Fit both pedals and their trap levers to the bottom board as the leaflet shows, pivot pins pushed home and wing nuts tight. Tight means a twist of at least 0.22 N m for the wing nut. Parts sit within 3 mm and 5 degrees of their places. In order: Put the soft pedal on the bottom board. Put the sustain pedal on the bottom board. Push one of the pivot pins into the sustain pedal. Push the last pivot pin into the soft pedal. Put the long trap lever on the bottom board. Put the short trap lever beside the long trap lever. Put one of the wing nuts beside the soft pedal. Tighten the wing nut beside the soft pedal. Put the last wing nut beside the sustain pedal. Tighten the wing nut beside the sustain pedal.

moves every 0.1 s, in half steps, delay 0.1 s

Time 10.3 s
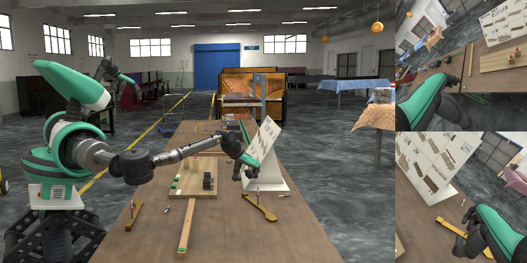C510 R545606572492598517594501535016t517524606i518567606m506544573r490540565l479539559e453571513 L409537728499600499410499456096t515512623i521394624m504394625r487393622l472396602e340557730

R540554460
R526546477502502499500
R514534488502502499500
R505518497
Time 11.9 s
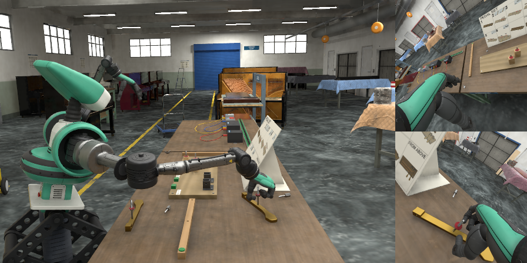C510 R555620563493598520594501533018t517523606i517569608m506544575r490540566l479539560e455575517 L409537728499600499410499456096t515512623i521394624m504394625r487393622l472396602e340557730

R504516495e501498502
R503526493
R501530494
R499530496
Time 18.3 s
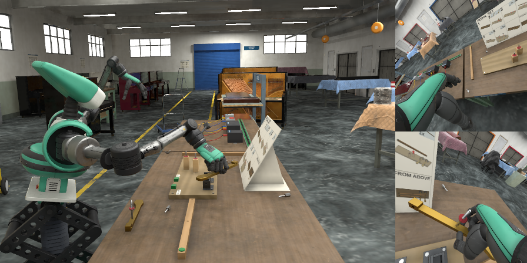C510 R519604596512598518580501440006t518532607i518560609m506545563r490543556l478542551e437570538 L413537742499600499405499467096t515512623i521394624m504394625r487393622l472396602e347557757

B500563454
B500564453
B499565453
B499564454
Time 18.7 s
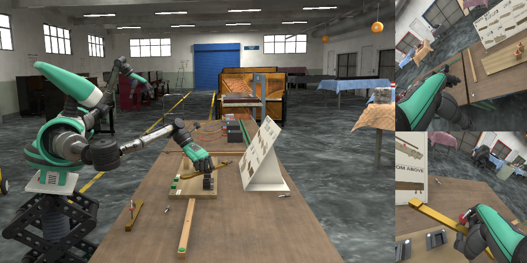C510 R504604598515598515570501429006t518532607i518560609m506545563r490543556l478542551e417570551 L421537759499600499402499482096t515512623i521394624m504394625r487393622l472396602e356557780

B499562455
B499559457
B499555460
B499551464
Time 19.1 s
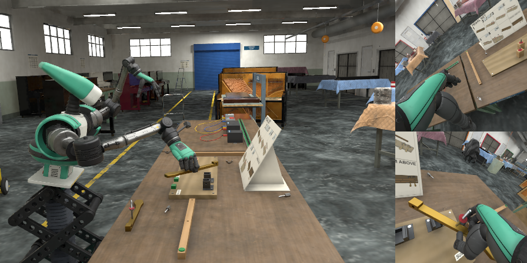C510 R492604602517598514561500421006t518532607i518560609m506545563r490543556l478542551e398570566 L428537771499600499400499493096t515512623i521394624m504394625r487393622l472396602e368557802

B499545468
B499539472
B500532476
B500525482
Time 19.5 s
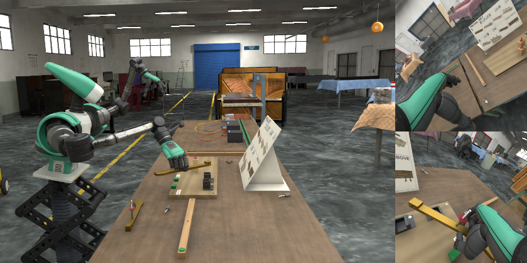C510 R482604607518598512552500415006t518532607i518560609m506545563r490543556l478542551e386570580 L437537782499600499400499504096t515512623i521394624m504394625r487393622l472396602e378557817

B499517487
B499510493
hold
hold
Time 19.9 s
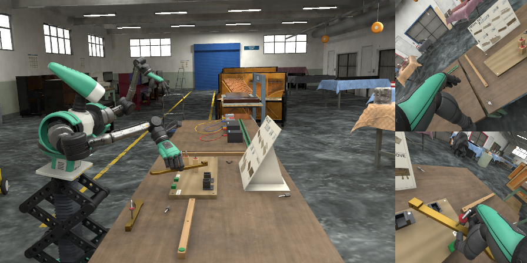C510 R478604608518598511549500413006t518532607i518560609m506545563r490543556l478542551e381570585 L441537785499600499400499508096t515512623i521394624m504394625r487393622l472396602e383557823

hold
hold
hold
hold
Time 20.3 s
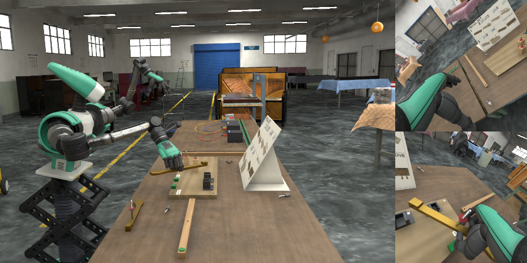C510 R478604608518598511549501413006t518532607i518560609m506545563r490543556l478542551e381570586 L441537785499600500400499508096t515512623i521394624m504394625r487393622l472396602e383557823

hold
hold
R498498511500506500500
R496498525500514500500
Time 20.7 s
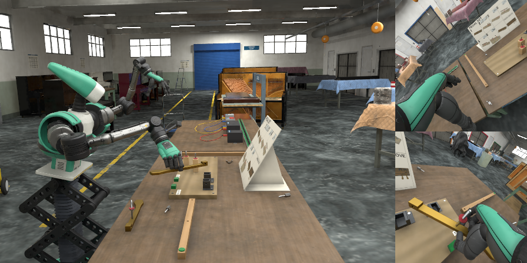C510 R478604608518598511549501413006t518532607i518560609m506545563r490543556l478542551e381570586 L441537785499600500400499508096t515512623i521394624m504394625r487393622l472396602e383557823

R496500539500522500500
R497502548498528501500
R497502558498534501500
R495502567498538501500
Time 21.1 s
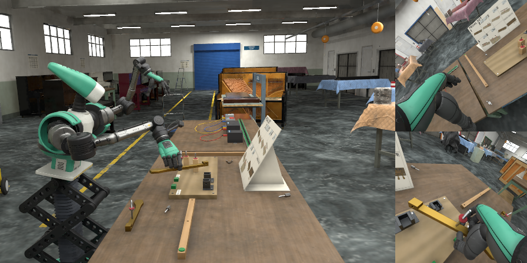C510 R478605614520598509538501408006t518532607i518560609m506545562r490543556l478542551e387571590 L441537785499600500400499508096t515512623i521394624m504394625r487393622l472396602e383557823

R495506569498538501500
R492510566498536501500e551494555
R493514553500530500500e539486546
R497514541500524500500e529490538
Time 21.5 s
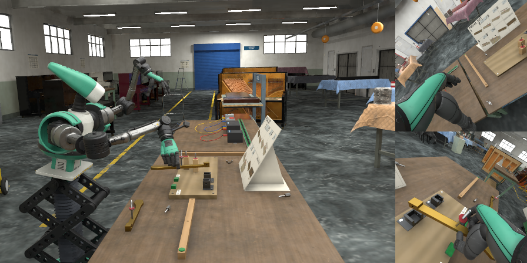C510 R477608628520598502510500400006t518532607i518560609m506545562r490543556l478542551e399572601 L441537785499600500400499508096t515512623i521394624m504394625r487393622l472396602e383557823

R498520526501518502500e522500528
R500518514500512500500e513502518
R499510506500506500500
hold
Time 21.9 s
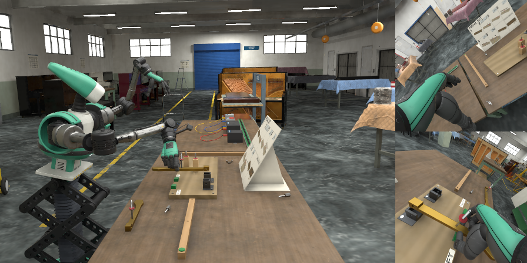C510 R477612634520598499496500400006t518532607i518560609m506545562r490543556l478542551e403571607 L441537785499600500400499508096t515512623i521394624m504394625r487393622l472396602e383557823

hold
hold
hold
hold
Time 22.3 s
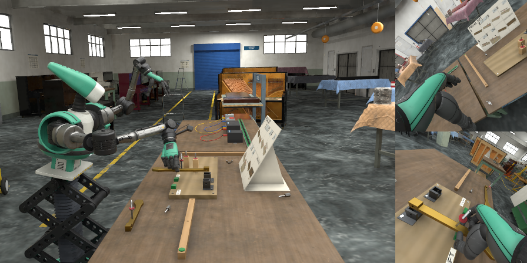C510 R477613635520598498495500400006t518532607i518560609m506545562r490543556l478542551e404571607 L441537785499600500400499508096t515512623i521394624m504394625r487393622l472396602e383557823

hold
R499494498
hold
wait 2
R496502501
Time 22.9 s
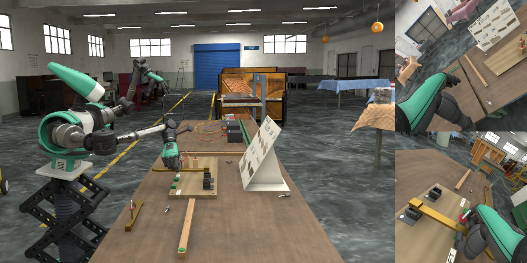C510 R477613634520598498495500400006t518532607i518560609m506545562r490543556l478542551e404571607 L441537785499600500400499508096t515512623i521394624m504394625r487393622l472396602e383557823

R496508501498500501500e500494500
R497510502e500490500
R500504503e500488500
R497502500e499490498
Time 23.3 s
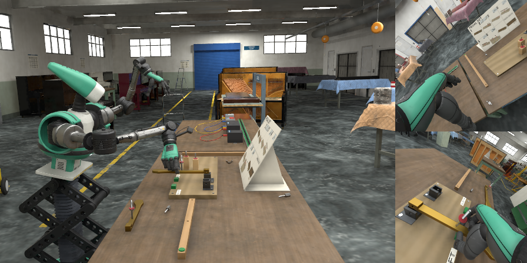C510 R476615634520598498495499400006t518532607i518560609m506545562r490543556l478542551e404570607 L441537785499600500400499508096t515512623i521394624m504394625r487393622l472396602e383557823

R498498497e497488495
R496502498e498488497
R496508501e499492498
R498510501e499498498
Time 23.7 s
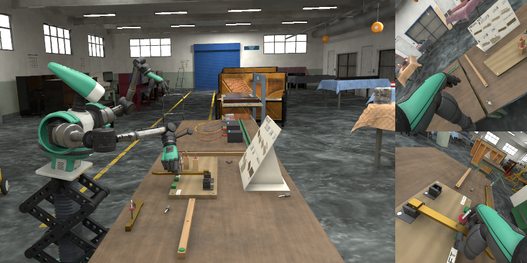C510 R476617634520598498495499400006t518532607i518560609m506545562r490543556l478542551e404568607 L441537785499600500400499508096t515512623i521394624m504394625r487393622l472396602e383557823

R498512501e500504500
R498512501e500506500
R500504500e500502500
R500506500e501502502
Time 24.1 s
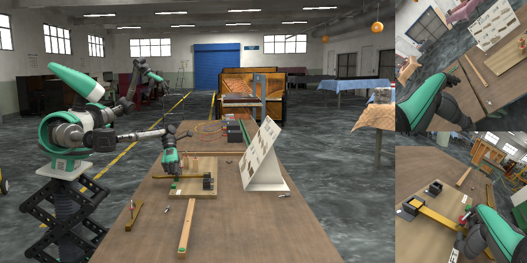C510 R476619634520598498495499400006t518532607i518560609m506545562r490543556l478542551e404569607 L440537785499600500400499508096t515512623i521394624m504394625r487393622l472396602e383557823

R503506500
R503506500
hold
hold
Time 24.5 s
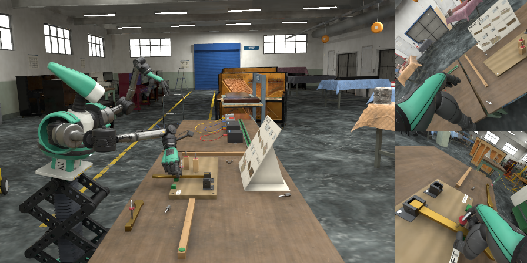C510 R477619634520598498495499400006t518532607i518560609m506545562r490543556l478542551e404569607 L440537785499600500400499508096t515512623i521394624m504394625r487393622l472396602e383557823

hold
R500504500
R501506502
hold
R500506500498500501500
hold
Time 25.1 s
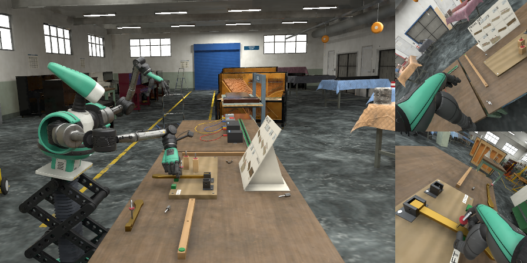C510 R477620634520598498495499400006t518532607i518560609m506545562r490543556l478542551e404569608 L440537785499600500400499508096t515512623i521394624m504394625r487393622l472396602e383557823

hold
R503500500
hold
R504500499
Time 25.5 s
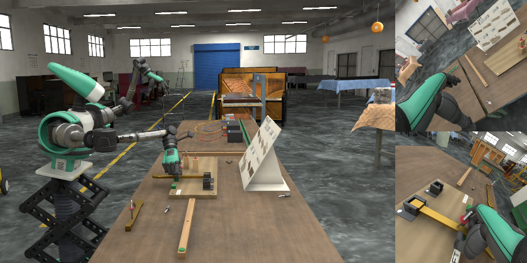C510 R477620634520598497495498400006t518532607i518560609m506545562r490543556l478542551e404569608 L440537785499600500400499508096t515512623i521394624m504394625r487393622l472396602e383557823

hold
R503500500
hold
R500496500
hold
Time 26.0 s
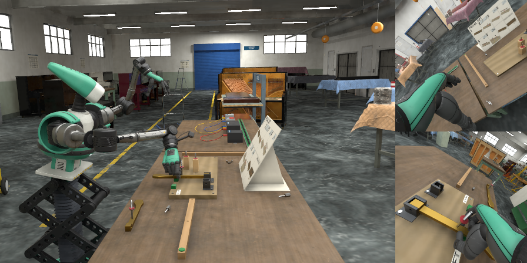C510 R477620634520598497494498400006t518532607i518560609m506545562r490543556l478542551e404569608 L440537785499600500400499508096t515512623i521394624m504394625r487393622l472396602e383557823

hold
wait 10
R500502500t501510495i502488493
R501504502502502499500t500501500i500499500
Rt500499500i500501500
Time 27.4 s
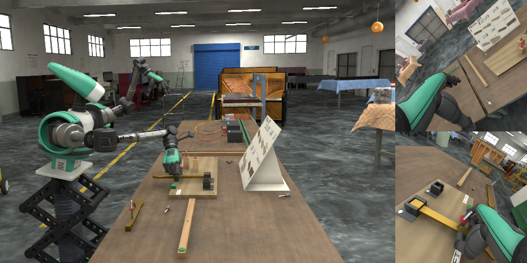C510 R478620634520598497495498400006t518532607i518560609m506545562r490543556l478542551e404569608 L440537785499600500400499508096t515512623i521394624m504394625r487393622l472396602e383557823

R501502502500502500500t500498500i500502500
R500492500t500497500i500502500
R498478501t500497500i500502500
R498458501t500493500i499508499m500499504r500499502l500499501e500468500
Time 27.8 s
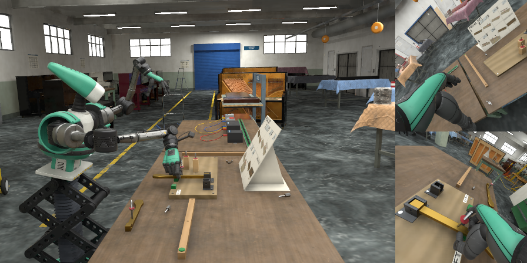C510 R478620634520598497493498400009t518530607i518562609m506545562r490543556l478542551e405569609 L441537785499600500400499508096t515512623i521394624m504394625r487393622l472396602e383557823

R496446501t499496500i499507499m500498507r500498506l501498505e497446500
R480448509i499504499m500499508r500499504l500499504e493440497
R459460521t499501499m500500506r500497504l500499503e488446494
R443482527m500500505r500498504l501498503e487456492
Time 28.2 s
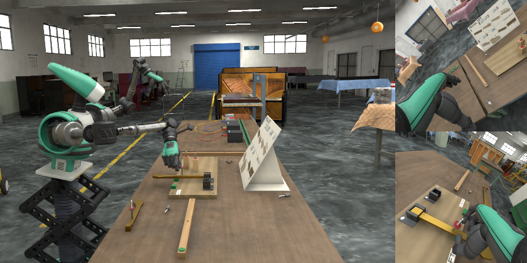C510 R476610635521598497493498400017t517525607i517569608m506543569r490541560l479540554e404560608 L440537785499600500400499508096t515512623i521394624m504394625r487393622l472396602e384557823

R437502529l501498503e483460490
R446512523e488470494
R461506517r500500502l500500502e492472499 Le498498501
R479506508e494484499
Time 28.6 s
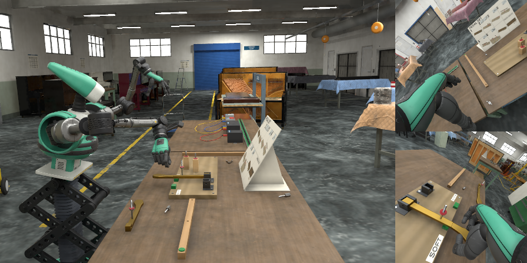C510 R466609640521598497493498400015t517525606i517569608m506543574r490539564l479538557e401552606 L440537785499600500400499508096t515512623i521394624m504394625r487393622l472396602e383557823

Rr500501501
R498502501r500501501l500501501
hold
hold
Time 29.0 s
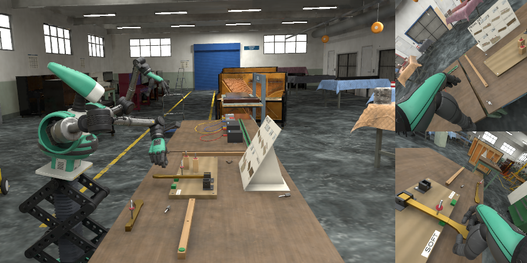C510 R462610642520598497493498400015t517526606i517569608m506543574r490540565l479538559e400550607 L440537785499600500400499508096t515512623i521394624m504394625r487393622l472396602e383557823

B500498501
B499494502
B499490503
B498486504
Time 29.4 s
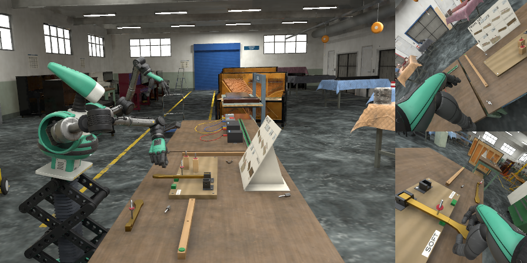C510 R462610642520598497493498400015t517526606i517569608m506543574r490540566l478539560e401550606 L440537785499600499400499508096t515512623i521394624m504394625r487393622l472396602e382557822

B498482506
B497478507
B497474508
B497470509
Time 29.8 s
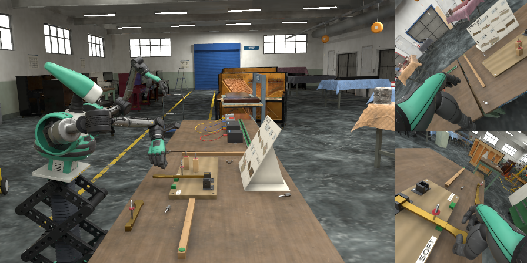C510 R462610636520598497495498400015t517526606i517569608m506543574r490540566l478539560e401550600 L437537779499600499400499507096t515512623i521394624m504394625r487393622l472396602e379557816

B497466511
B496463512
B495459513
B495456514
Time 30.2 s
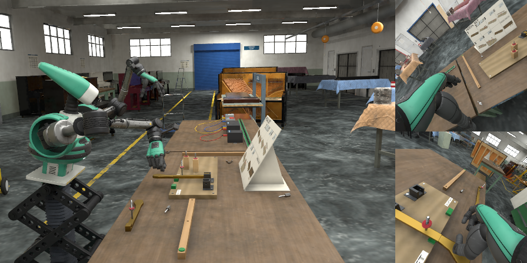C510 R461610627520598498498498400015t517526606i517569608m506543574r490540566l478539560e401550589 L433537769499600499400499504096t515512623i521394624m504394625r487393622l472396602e373557804

B495452515
B495450516
B494447517
B494444518
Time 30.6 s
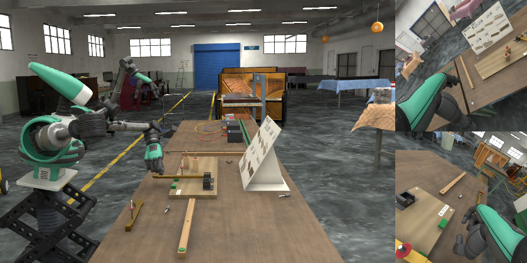C510 R461610613520598499502498400015t517526606i517569608m506543574r490540566l478539560e403550572 L426537754499600499400499499096t515512623i521394624m504394625r487393622l472396602e366557786

B494441518
B494439519
B493437520
B493436520
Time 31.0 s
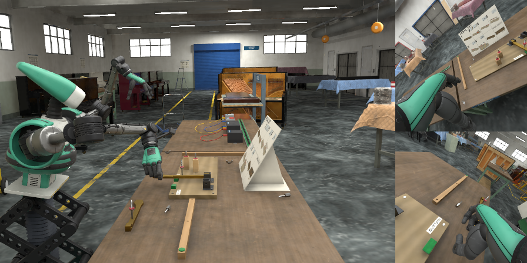C510 R461610599521598500507498400015t517526606i517569608m506543574r490540566l478539560e406550552 L420537737499600499400499495096t515512623i521394624m504394625r487393622l472396602e357557764

B493434520
B493433521
B493431522
B493431522
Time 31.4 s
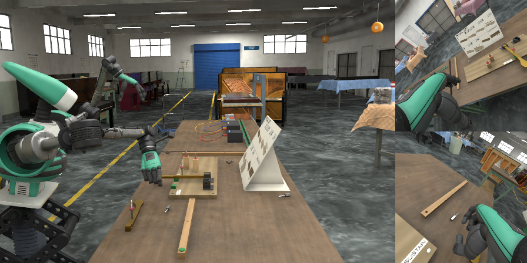C510 R463610577521598501514498401015t517526606i517569608m506543574r490540566l478539560e410550530 L413537713499600499401499488096t515512623i521394624m504394625r487393622l472396602e349557738

B493430522
B493430522
B493430522
B493431522
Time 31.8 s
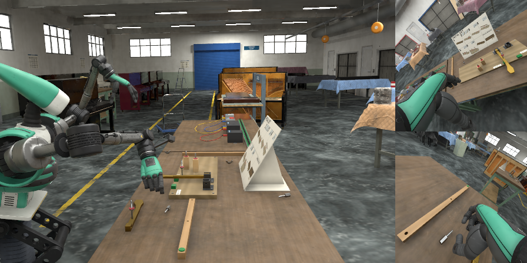C510 R466610557520598502520498402015t517526606i517569608m506543574r490540566l478539560e416550507 L407537689499600499402499482096t515512623i521394624m504394625r487393622l472396602e342557711

B493431522
B493431522
B493432521
B493434521
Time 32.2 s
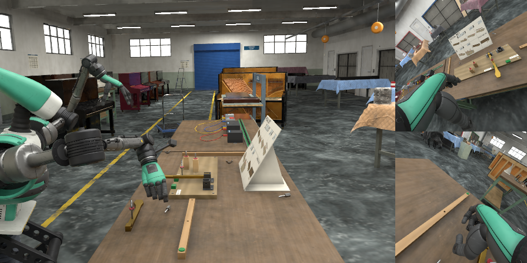C510 R470610540520598504525498403015t517526606i517569608m506543574r490540566l478539560e424550484 L404537669499600499403499476096t515512623i521394624m504394625r487393622l472396602e337557683

B493435521
B494437520
B494439519
B494441518
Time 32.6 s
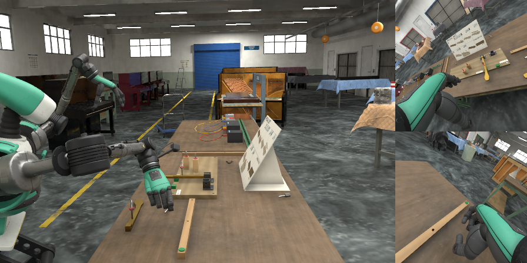C510 R476610519520598505532498405015t517526606i517569608m506543574r490540566l478539560e432550463 L401537643499600499405499470096t515512623i521394624m504394625r487393622l472396602e333557656

B494443518
B494446517
B494449516
B495452515
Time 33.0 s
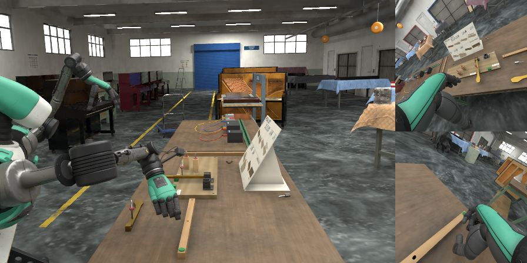C510 R481610503520598506537498407015t517526606i517569608m506543574r490540566l478539560e441550445 L400537623499600499406499465096t515512623i521394624m504394625r487393622l472396602e332557633

B496455514
B496458513
B495462512
B496465511
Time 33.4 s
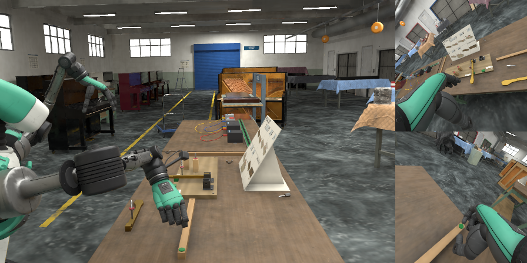C510 R487610491519598507541498409015t517526606i517569608m506543574r490540566l478539560e448550431 L401537607499600499408499461096t515512623i521394624m504394625r487393622l472396602e332557614

B496469510
B497473509
B497477507
B498481506
